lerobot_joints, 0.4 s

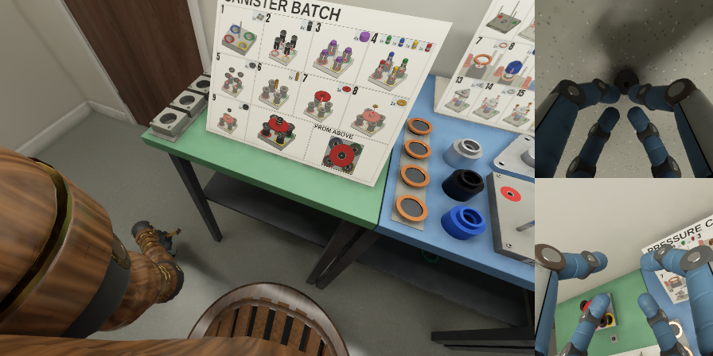R joints 51 116 -48 93 82 -95 -144, 746 -253 1314, 77 0 -64, -63 -19 -75, 60, tips 0 -40 179, 39 0 178, 0 40 179, -39 0 179. L joints 56 9 7 52 -1 -61 29, 302 638 64, 0 0 -100, 2 -100 0, 23, tips 0 21 179, 20 0 178, 0 -21 178, -20 0 178. Torso joints 41. Base. Camera 104 22 1275, 54 18 -82, 31 -95 0
{"right_j1.pos": 51.4, "right_j2.pos": 115.9, "right_j3.pos": -48.0, "right_j4.pos": 92.9, "right_j5.pos": 81.6, "right_j6.pos": -94.8, "right_j7.pos": -144.2, "right_grip.pos": 31, "right_thumb_x.pos": 0.0, "right_thumb_y.pos": -39.7, "right_thumb_z.pos": 179.0, "right_index_x.pos": 39.4, "right_index_y.pos": 0.1, "right_index_z.pos": 178.4, "right_middle_x.pos": 0.0, "right_middle_y.pos": 39.6, "right_middle_z.pos": 178.7, "right_ring_x.pos": -39.3, "right_ring_y.pos": 0.1, "right_ring_z.pos": 178.5, "left_j1.pos": 55.5, "left_j2.pos": 9.5, "left_j3.pos": 7.1, "left_j4.pos": 51.5, "left_j5.pos": -1.3, "left_j6.pos": -61.0, "left_j7.pos": 29.3, "left_grip.pos": 12, "left_thumb_x.pos": 0.0, "left_thumb_y.pos": 20.9, "left_thumb_z.pos": 178.7, "left_index_x.pos": 19.9, "left_index_y.pos": 0.2, "left_index_z.pos": 178.0, "left_middle_x.pos": 0.0, "left_middle_y.pos": -21.3, "left_middle_z.pos": 178.4, "left_ring_x.pos": -20.1, "left_ring_y.pos": 0.0, "left_ring_z.pos": 178.1, "t1.pos": 41.4, "forward.pos": 0.0, "left.pos": 0.0, "turn_left.pos": 0.0}

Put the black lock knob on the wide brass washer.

{"right_j1.pos": 51.4, "right_j2.pos": 116.1, "right_j3.pos": -47.9, "right_j4.pos": 92.8, "right_j5.pos": 81.7, "right_j6.pos": -94.9, "right_j7.pos": -144.2, "right_grip.pos": 31, "right_thumb_x.pos": 0.0, "right_thumb_y.pos": -39.7, "right_thumb_z.pos": 179.0, "right_index_x.pos": 39.5, "right_index_y.pos": 0.1, "right_index_z.pos": 178.3, "right_middle_x.pos": 0.0, "right_middle_y.pos": 39.7, "right_middle_z.pos": 178.7, "right_ring_x.pos": -39.4, "right_ring_y.pos": 0.1, "right_ring_z.pos": 178.5, "left_j1.pos": 55.5, "left_j2.pos": 10.0, "left_j3.pos": 7.2, "left_j4.pos": 49.8, "left_j5.pos": -1.4, "left_j6.pos": -59.8, "left_j7.pos": 29.3, "left_grip.pos": 0, "left_thumb_x.pos": 0.0, "left_thumb_y.pos": 10.0, "left_thumb_z.pos": 170.8, "left_index_x.pos": 2.8, "left_index_y.pos": 0.0, "left_index_z.pos": 167.0, "left_middle_x.pos": 0.0, "left_middle_y.pos": -3.5, "left_middle_z.pos": 167.1, "left_ring_x.pos": -2.9, "left_ring_y.pos": -0.1, "left_ring_z.pos": 167.1, "t1.pos": 42.4, "forward.pos": 0.4, "left.pos": 0.0, "turn_left.pos": 0.0}
